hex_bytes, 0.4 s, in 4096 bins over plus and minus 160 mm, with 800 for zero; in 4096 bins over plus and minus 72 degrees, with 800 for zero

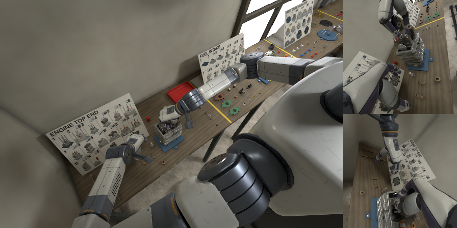R -19 723 392, 0 100 -1, -100 0 5, 1, tips 14 35 124, 16 57 126, 6 45 63, -11 43 56, -22 42 51. L -152 781 296, 0 100 0, -22 0 -98, 81, tips 15 2 124, 24 -95 125, 6 -95 125, -10 -40 66, -22 -39 59. Base. Camera 950, 0 84 54, 100 0 0

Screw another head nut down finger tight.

8057F77F27FF809C69FEA800800800800800800800800800800800800800800800800800800800800800268800800800800800800800800800800800800800800800800800800
